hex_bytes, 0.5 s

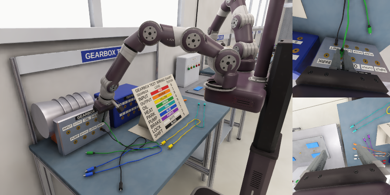R 480 254 1390, 0 100 0, -62 0 -78, 94. L -231 435 824, -31 91 26, -63 0 -77, 12. Base. Camera 1431, 0 36 93, 100 0 0

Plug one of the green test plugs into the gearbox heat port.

8058007FF80080080000074E80B897800800800FFD800800800
